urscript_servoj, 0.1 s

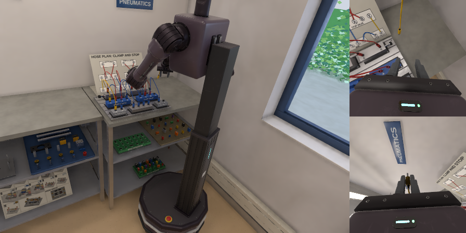R joints -22 27 44 132 -36 2 -43, 493 -358 1354, 95 28 14, 16 -6 -98, 13. L joints 34 1 -67 98 -57 -64 79, 366 -210 1056, 33 -46 -82, -81 -59 0, 40. Torso joints 913. Base. Camera -481 1031 1612, 43 -75 -51, -82 -56 14
servoj([-0.3861, 0.4683, 0.7713, 2.3104, -0.6355, 0.0286, -0.7470]) # right
rq_move(226) # right
servoj([0.5999, 0.0206, -1.1616, 1.7188, -0.9917, -1.1223, 1.3851]) # left
rq_move(161) # left
set_torso([0.913])
set_base([0.000, 0.000, 0.0000])

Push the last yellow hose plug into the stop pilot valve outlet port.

servoj([-0.3703, 0.4800, 0.7635, 2.3235, -0.6351, 0.0030, -0.7294]) # right
rq_move(254) # right
servoj([0.5995, 0.0201, -1.1611, 1.7184, -0.9926, -1.1224, 1.3854]) # left
set_base([0.000, 0.000, 0.0002])
